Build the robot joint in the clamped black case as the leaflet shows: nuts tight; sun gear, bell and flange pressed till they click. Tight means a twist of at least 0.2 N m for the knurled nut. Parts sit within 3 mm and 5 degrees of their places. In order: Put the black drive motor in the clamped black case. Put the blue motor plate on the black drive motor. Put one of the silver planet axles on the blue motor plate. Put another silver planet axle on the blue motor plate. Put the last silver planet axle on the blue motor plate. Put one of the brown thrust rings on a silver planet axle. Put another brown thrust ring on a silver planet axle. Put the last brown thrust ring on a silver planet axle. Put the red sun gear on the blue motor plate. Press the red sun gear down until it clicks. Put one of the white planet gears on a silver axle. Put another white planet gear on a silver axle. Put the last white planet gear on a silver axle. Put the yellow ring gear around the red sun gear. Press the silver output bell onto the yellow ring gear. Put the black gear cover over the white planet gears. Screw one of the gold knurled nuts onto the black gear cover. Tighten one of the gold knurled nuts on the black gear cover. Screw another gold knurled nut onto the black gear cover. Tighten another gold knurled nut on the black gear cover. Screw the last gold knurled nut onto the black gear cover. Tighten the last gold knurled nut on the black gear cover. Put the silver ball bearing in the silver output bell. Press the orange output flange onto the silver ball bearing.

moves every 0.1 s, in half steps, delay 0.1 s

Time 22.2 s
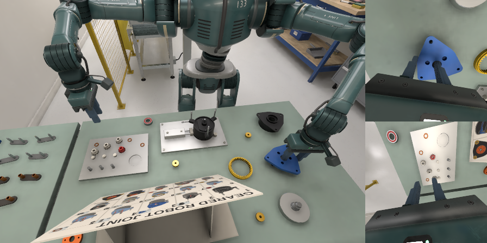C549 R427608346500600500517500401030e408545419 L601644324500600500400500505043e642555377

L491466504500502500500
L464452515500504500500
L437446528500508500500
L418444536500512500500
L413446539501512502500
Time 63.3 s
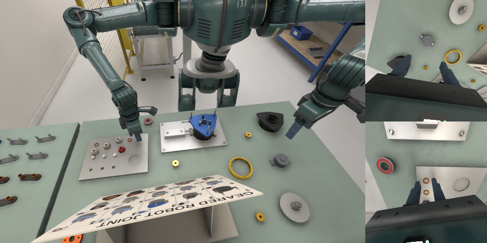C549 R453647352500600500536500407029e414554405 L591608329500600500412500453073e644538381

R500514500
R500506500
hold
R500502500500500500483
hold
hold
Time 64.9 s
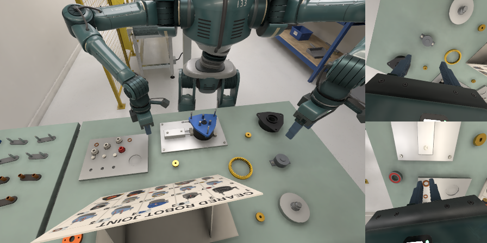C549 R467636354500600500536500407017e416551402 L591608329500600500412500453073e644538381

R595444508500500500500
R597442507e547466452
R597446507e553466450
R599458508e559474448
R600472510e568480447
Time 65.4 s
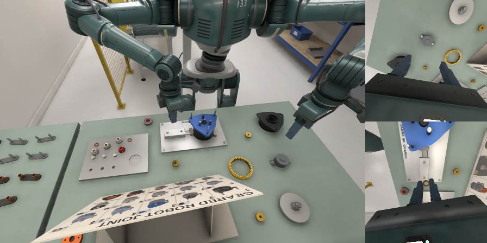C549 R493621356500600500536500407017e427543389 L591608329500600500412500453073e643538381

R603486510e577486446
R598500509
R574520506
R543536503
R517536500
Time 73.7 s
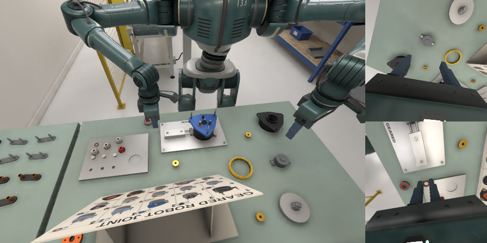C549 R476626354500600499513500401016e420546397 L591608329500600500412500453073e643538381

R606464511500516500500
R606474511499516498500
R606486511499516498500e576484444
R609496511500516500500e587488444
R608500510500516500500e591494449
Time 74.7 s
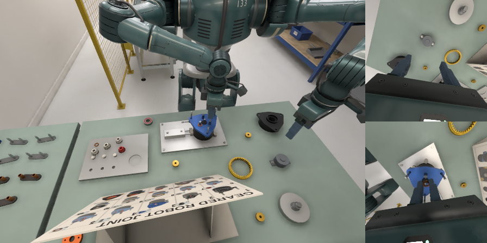C549 R527622359500600500487500401016e457542371 L591608329500600500412500453073e644538381

R499518498
hold
hold
hold
R500504500
R500508500
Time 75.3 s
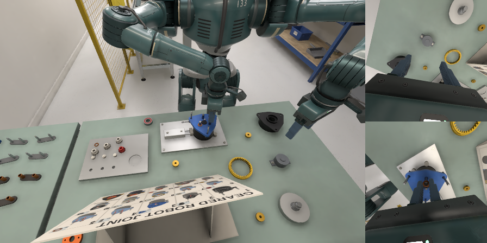C549 R528626359500600500486500401016e458545371 L591608329500600500412500453073e644538381

R500512500
R500512500
R500512500
R500512500
R500514500
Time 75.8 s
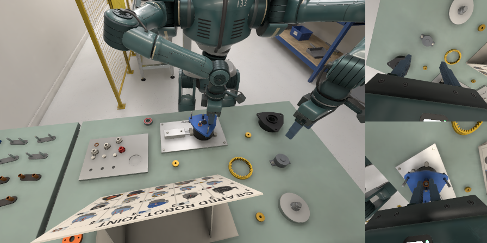C549 R528629359500600500486500401016e459546370 L591608329500600500412500453073e644538381

R500514500
R500514500
R500512500
R500510500
R500508500
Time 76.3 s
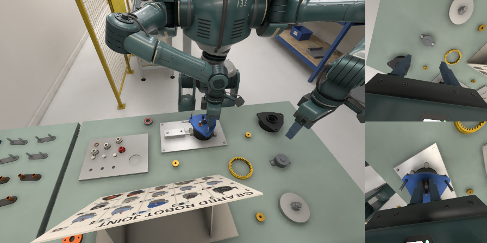C549 R528632359500600500486500401016e459548370 L591608329500600500412500453073e644538381

hold
hold
hold
R500500500500500500510
R500500500500500500507
hold
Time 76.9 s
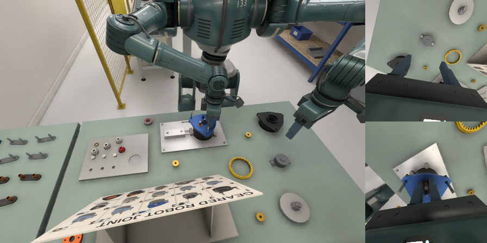C549 R528633359500600500486500401024e459549370 L591608329500600500412500453073e644538381

hold
hold
hold
R500488500
R500470500
R498442501
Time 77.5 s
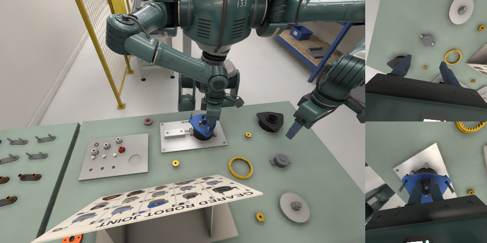C549 R528633359500600500486500401023e459548370 L591608329500600500412500453073e644538381

R490424499500502500505
R461440495500506500500e461462521
R427466491500512500500
R404486490501516502500
R395496487501518502500
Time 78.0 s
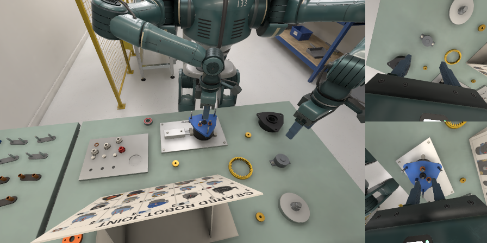C549 R520618358501600500482500402028e450540375 L591608329500600500412500453073e644538381

R390504487500518500500
R391508489500518500500e421506558
R393512488500518500500e431508559
R393518488501518502500e438512558
R392524486501518502500
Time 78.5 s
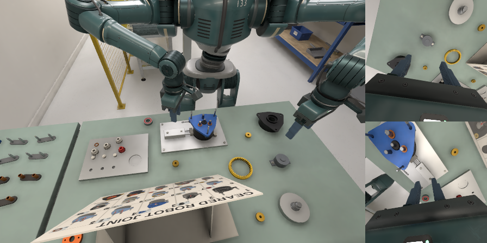C549 R491619355501600500465500406028e427542390 L591608329500600500412500453073e644538381

R395526487500518500500
R393526488500518500500
R391526489501518502500
R393526488499518503500
R395526487498518501500e476512543
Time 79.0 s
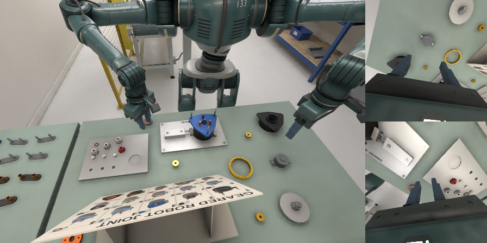C549 R461626352501600500450501413028e414548405 L591608329500600500412500453073e644538381

R393526488500520500500e481510537
R392526486500520500500e486512529
R395526487500518500500e490512521
R393526488500518500500
R393526488498518501500
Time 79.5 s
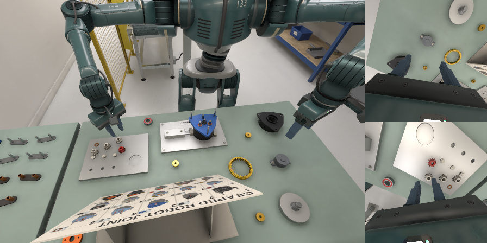C549 R429634348501600500434501425028e409552415 L591608329500600500412500453073e644538381

R398526489498516501500
R424530491501512502500
R457530493501508502500
R481520496
hold
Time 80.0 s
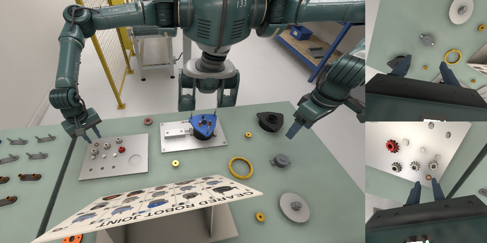C549 R410641346500600501426501433028e409555414 L591608329500600500412500453073e644538381

R500500500498500501500
hold
R502502499
R502510499
R500520500
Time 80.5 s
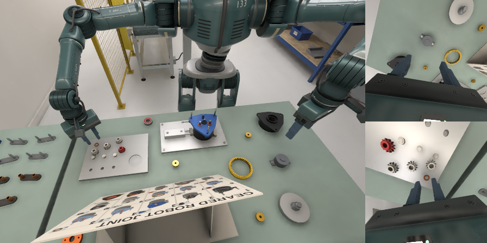C549 R409642346500600500426500433028e409555414 L591608329500600500412500453073e644538381

R499530498
R499532498
R499526498
R499516498
R500508500
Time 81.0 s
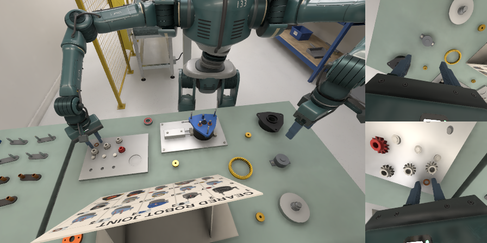C549 R409649345500600500426500433028e411558411 L591608329500600500412500453073e644538381

hold
R501502502500500500483
hold
hold
hold
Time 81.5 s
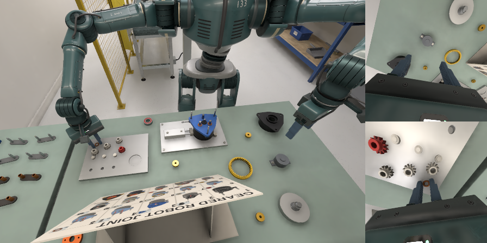C549 R409650345500600500426500433017e411558411 L591608329500600500412500453073e644538381

hold
hold
R497490499500500500494
R500476500
R508458502
R521450503500502500500
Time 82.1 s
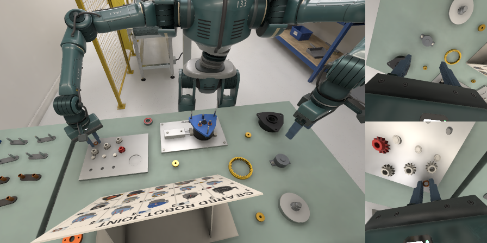C549 R409646345500600500426500433017e410557412 L591608329500600500412500453073e644538381

R547456509500506500500e494480516
R572464514500508500500e496478512
R590470519500508500500
R598474521502508499500
R600474520502508499500
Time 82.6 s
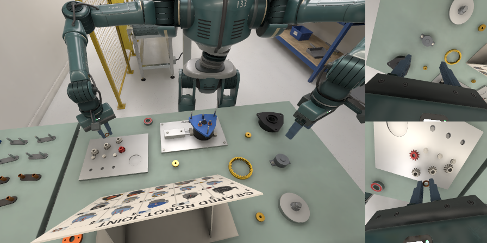C549 R426636349499600499422499437017e409552416 L591608329500600500412500453073e644538381

R600474520502508499500
R603474520499510498500
R603474520500510500500
R603474520502510499500e519476463
R602474518502508499500
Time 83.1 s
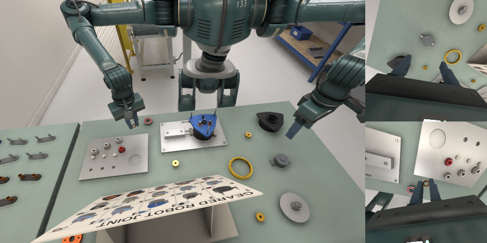C549 R454628354499600500417499444017e411550412 L591608329500600500412500453073e644538381

R600474520500508500500
R601476521500510500500
R603474520499510498500
R603474520501508497500e549476443
R601478521502508499500e556474440
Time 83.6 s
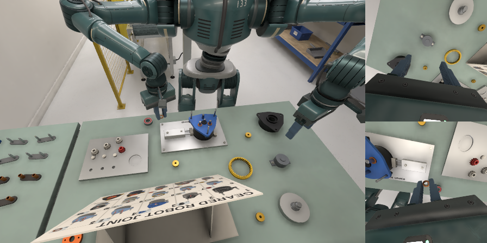C549 R482621360500600500413499451017e419544398 L591608329500600500412500453073e643538381

R603480520500510500500e562478439
R603488520499510498500e571484440
R603494520499510498500
R597500519500508500500
R592508518502508499500
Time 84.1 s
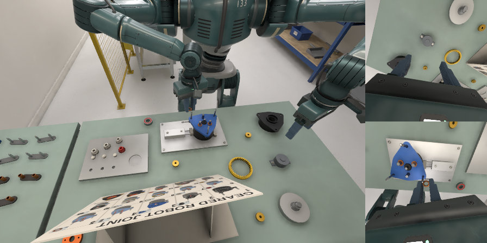C549 R509618365500600499409499459017e438539382 L591608329500600500412500453073e643538381

R567522513501506497500
R536536507
R514536503
R503528501
R500516500500500500500
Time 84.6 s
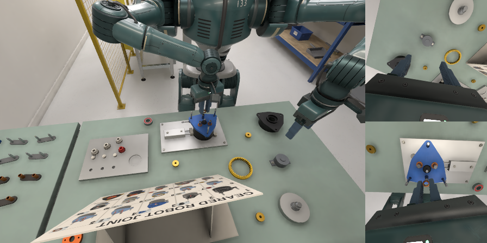C549 R522625367500600500407500462017e452542373 L591608329500600500412500453073e643538381

hold
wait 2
R499502498
R498506497
R498510497
R499512498
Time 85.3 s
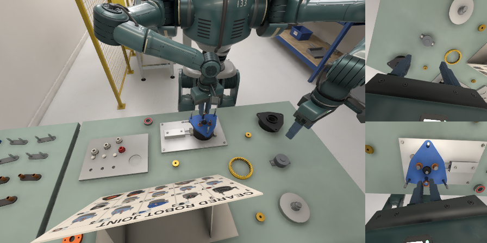C549 R522627367500600500407500462017e452544373 L591608329500600500412500453073e644538381

R500514500
R501514502
R500514500e508502497
R500514500
R500512500
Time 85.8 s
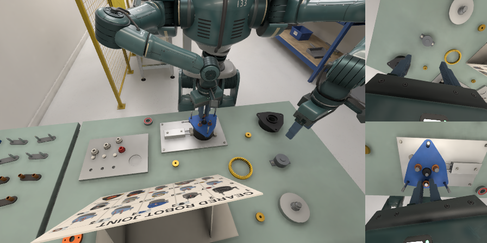C549 R522630367500600500407500462017e453545372 L591608329500600500412500453073e644538381

R498514501
R500510500
R500506500
R500504500
hold
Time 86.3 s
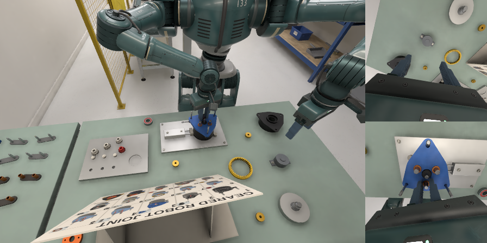C549 R521633367500600500407500462017e453547372 L591608329500600500412500453073e644538381

hold
R500500500500500500510
R500500500500500500506
hold
hold
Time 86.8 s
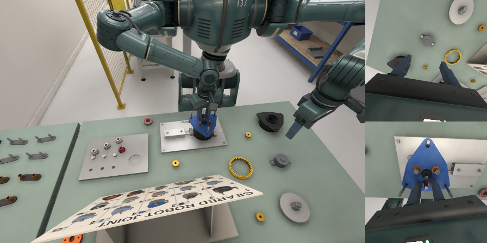C549 R521633367500600500407500462023e453547372 L591608329500600500412500453073e644538381

hold
hold
R500488500
R500472500
R500446500
R493432497500500500504
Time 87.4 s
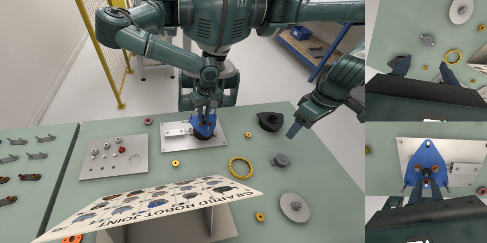C549 R521629367500600500407500462023e453545372 L591608329500600500412500453073e644538381

R469440490
R442460481
R419480473
R406494467e430498547
R400504466
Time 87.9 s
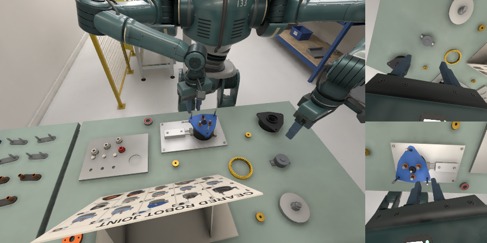C549 R508618362501600500407501462027e440540380 L591608329500600500412500453073e644538381

R403508467 L500500500
R404516468
R404524465
R406528467
R406528467e469516536
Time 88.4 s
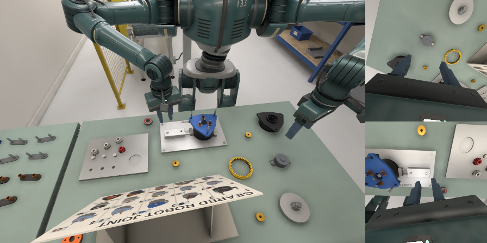C549 R481622353501600500407501462027e423543393 L591608329500600500412500453073e644538381

R406528467e474512532
R406526467
R406528467
R406528467
R406528467
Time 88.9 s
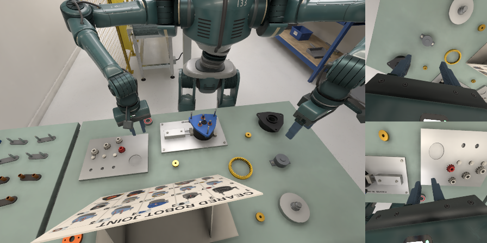C549 R455630344501600500407501462027e416548402 L591608329500600500412500453073e644538381

R412528470
R436530476
R462532487
R485520496
hold
